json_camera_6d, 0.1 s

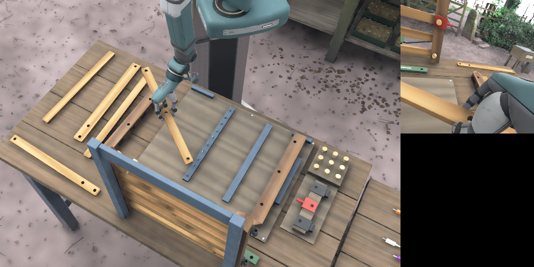R -119 -65 1548, 14 79 60, -91 34 -23, 14, tips 15 26 124, 15 65 126, 7 45 62. Base. Camera 1397, 0 -53 -85
{"arm": {"position": [-0.119, -0.065, 1.548], "rotation": [0.386, 0.510, -0.769, -0.912, 0.339, -0.233], "gripper": 0.014, "thumb": [0.015, 0.026, 0.124], "index": [0.015, 0.065, 0.126], "middle": [0.007, 0.045, 0.062]}, "base": [0.000, 0.000, 0.000]}

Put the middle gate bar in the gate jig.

{"arm": {"position": [-0.060, -0.045, 1.532], "rotation": [0.537, 0.459, -0.708, -0.821, 0.477, -0.313], "gripper": 0.000, "thumb": [0.017, 0.049, 0.116], "index": [0.019, 0.042, 0.117], "middle": [0.007, 0.045, 0.062]}, "base": [0.000, 0.000, 0.000]}
